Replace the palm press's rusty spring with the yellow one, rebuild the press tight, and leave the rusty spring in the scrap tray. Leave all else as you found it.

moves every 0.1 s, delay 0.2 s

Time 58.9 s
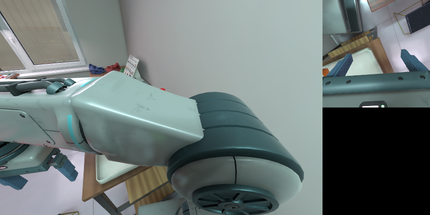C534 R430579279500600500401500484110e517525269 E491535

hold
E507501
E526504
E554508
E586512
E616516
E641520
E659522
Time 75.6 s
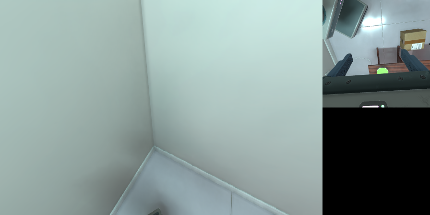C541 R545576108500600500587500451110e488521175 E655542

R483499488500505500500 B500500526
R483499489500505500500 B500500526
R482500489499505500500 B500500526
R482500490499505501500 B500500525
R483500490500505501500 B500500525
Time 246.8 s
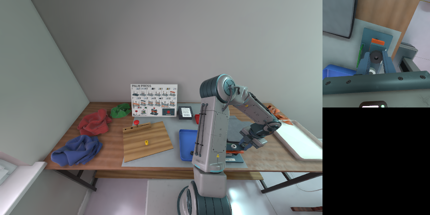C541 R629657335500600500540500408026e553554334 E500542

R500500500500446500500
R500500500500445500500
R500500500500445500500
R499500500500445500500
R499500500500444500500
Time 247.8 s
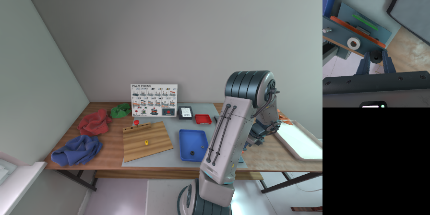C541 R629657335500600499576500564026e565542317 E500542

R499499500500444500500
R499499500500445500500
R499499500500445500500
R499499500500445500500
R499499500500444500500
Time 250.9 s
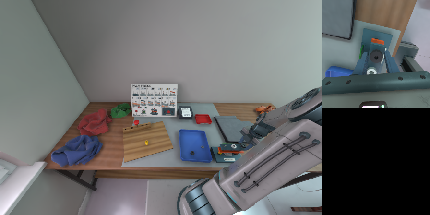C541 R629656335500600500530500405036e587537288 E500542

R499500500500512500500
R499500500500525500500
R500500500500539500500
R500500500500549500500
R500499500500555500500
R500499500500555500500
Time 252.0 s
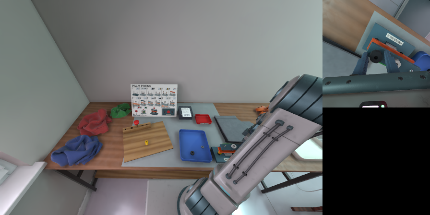C541 R629656335500600501412501452036e580536295 E500542

R499500500500555500500
R500500500500555500500
R500500500500555501500
R500500500500555501500
R500500500500556500500
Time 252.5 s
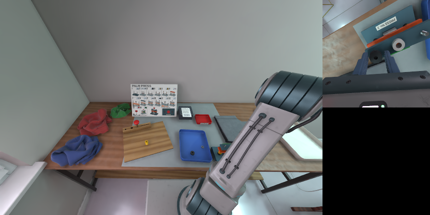C541 R629656335501600500411500546036e575536301 E500542

R500501500500556500500
R500501500500555500500
R500500500500555500500
R500500500500555500500
R500500500500555500500
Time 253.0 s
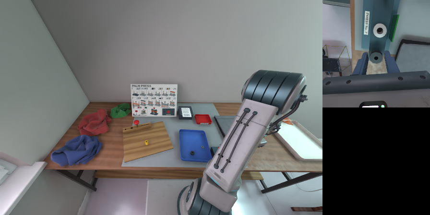C541 R629657335500600500488500599036e571538308 E500542

R500500500500555500500
R500500500500555500500
R500501500500556500500
R501501500500556500500
R500500500500555500500
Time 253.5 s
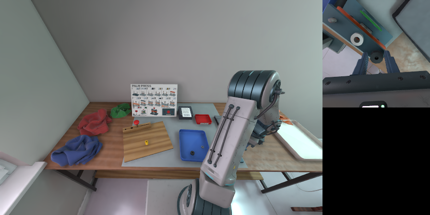C541 R629657335500600500576500565036e565540315 E500542

R500500500500555500500
R500500500500555500500
R500500500500555500500
R500500500500555500500e486516521
R500501500500556500500
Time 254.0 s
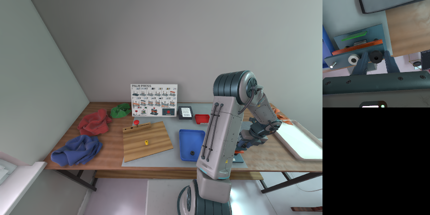C541 R629657335500600500597500474036e559545324 E500542

R500501501500554500500
R500500500500545500500
R500500499500534500500
R500500499500519500500
hold
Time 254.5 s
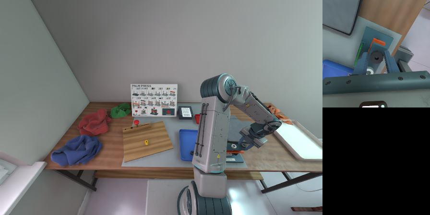C541 R629656335500600500541500409036e553553334 E500542

R500500500
hold
R500500500500500500464
hold
hold
hold
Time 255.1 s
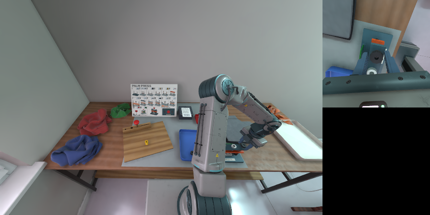C541 R629657335500600500530500405034e553554335 E500542

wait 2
R500500501500488500500
R500500500500475500500
R500499500500461500500
R500499500500451500500
R500499500500445500500
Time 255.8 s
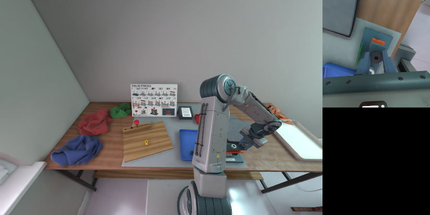C541 R629657335500600500545500411026e554553334 E500542

R500499500500444500500
R500499500500445500500
R500499500500445500500
R500499500500445500500
R500499500500444500500
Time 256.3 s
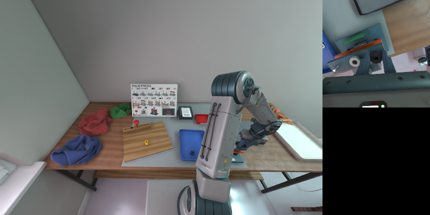C541 R629657335500600500598500482026e559545325 E500542

R500499500500444500500
R500499500500445500500
R499499500500445500500
R499499500500445500500
R499499500500444500500
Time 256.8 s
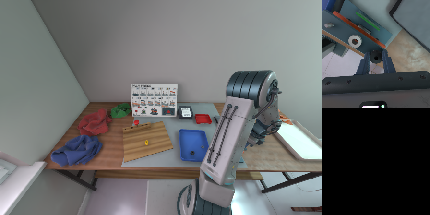C541 R629657335500600500570500571026e565541316 E500542

R499499500500444500500
R499499500500445500500
R500499500500445500500
R499499500500445500500
R499499500500445500500
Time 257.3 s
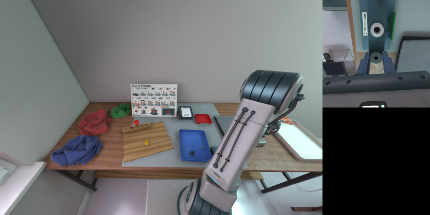C541 R629657335500600500480501598026e571538308 E500542

R499499500500444500500
R499499500500444500500
R499498500500445500500
R500498500500445501500
R500498500500445500500
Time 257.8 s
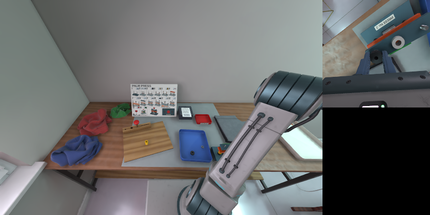C541 R629656335501600500407501538026e576536301 E500542

R500498500500444500500
R500498500500444500500
R500498500500445500500
R500498500500445500500
R500498500500445500500
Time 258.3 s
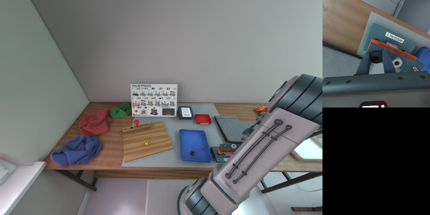C541 R629656335500600500417500444026e580536295 E500542

R500498500500444500500
R500497500500446500500
R500497500500455500500
R500497500500466500500
R500497500500481500500
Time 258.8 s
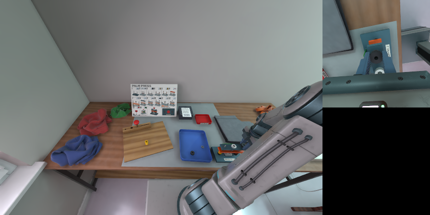C541 R629656335500600500499500400026e585536289 E500542

R500497500500493500500
hold
R500497500500500500500
R500497500500500500515
R500497500500500500510
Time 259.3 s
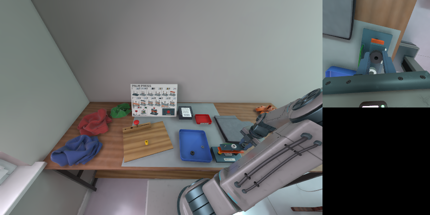C541 R629656335500600500530500405026e587537287 E500542

hold
hold
hold
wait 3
R499501500500512500500
R499500500500525500500
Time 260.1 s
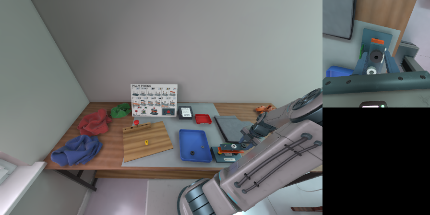C541 R629656335500600500530500405036e587536287 E500542

R500500501500539500500
R500500500500549500500
R500500500500554500500
R500499500500555500500
R500499500500556500500
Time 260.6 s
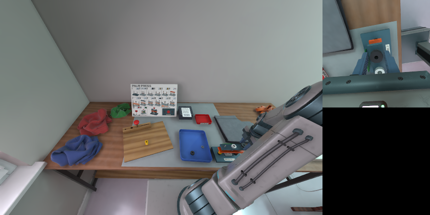C541 R629656335500600500481500402036e584536290 E500542

R500500500500556500500
R500501500500555500500
R500501500500555500500
R500500500500555500500
R500500500500555500500
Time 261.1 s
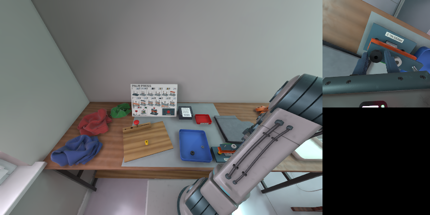C541 R629656335500600501408500461036e579536296 E500542

R500500500500555500500
R500500500500556500500
R500500500500556500500e489502516
R500500500500555500500
R500500500500555500500
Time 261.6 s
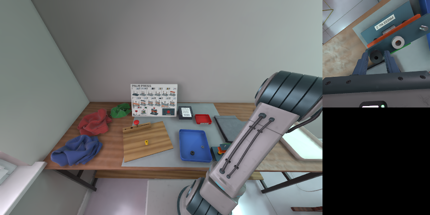C541 R629656335501600500416500554036e575536302 E500542

R500500500500555500500
R500500500500555500500
R499500500500555500500
R500500500500556500500
R500500500500556500500
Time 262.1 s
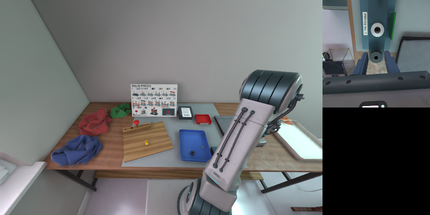C541 R629656335501600500498500600036e569538310 E500542

R500500500500555500500
R500501500500555500500
R500500500500555500500
R500500500500555500500
R500500500500555500500
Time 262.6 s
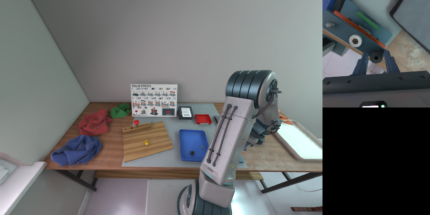C541 R629656335500600499582500558036e564541317 E500542

R500501500500556500500
R500500500500556499500
R500500500500555499500
R499500500500555500500
R500501500500553500500
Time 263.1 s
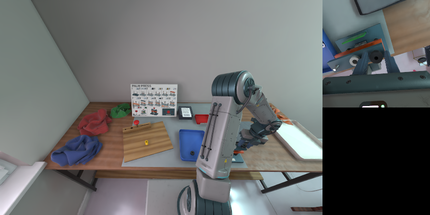C541 R629656335500600500593500464036e558547326 E500542

R500500500500545500500
R499500500500534500500
R500500499500519500500e495509508
R500500500500507500500
hold
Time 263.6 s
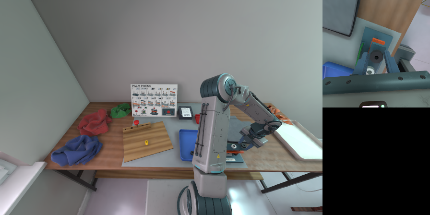C541 R629656335500600500536500407036e553553334 E500542

R500500500
hold
hold
hold
R500500499
hold
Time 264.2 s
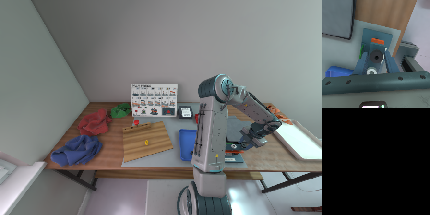C541 R629656335500600500530500405036e552554335 E500542

hold
hold
R500500500500500500464
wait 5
R500500500500489500500
R500500500500475500500
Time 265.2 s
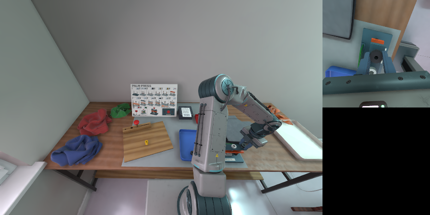C541 R629656335500600500530500405026e552554335 E500542

R500500500500460500500
R500500500500451500500
R500500500500446500500
R500500500500445500500
R500499500500445500500
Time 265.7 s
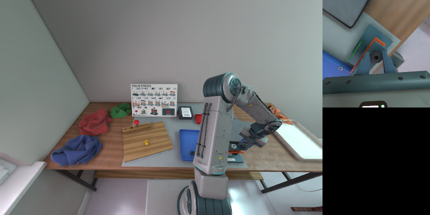C541 R629656335500600500572500431026e555550330 E500542

R500499500500445500500
R500499501500444500500
R499499501500444500500
R499499501500444500500
R499499501500445500500
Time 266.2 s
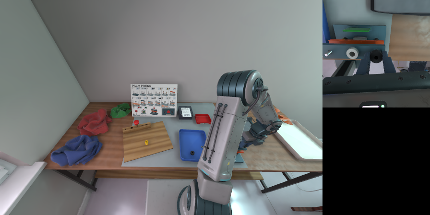C541 R629656335500600500598500521026e561543321 E500542

R499499501500445500500
R499499501500445500500
R499499501500444500500
R499499501500444500500
R499499500500445500500
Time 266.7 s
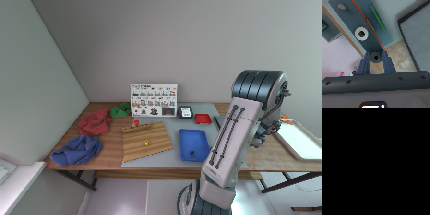C541 R629656335500600500538500593026e567539312 E500542

R499499500500445500500
R499499500500445500500
R499499500500444500500
R499499500500444500500
R499499499500445500500
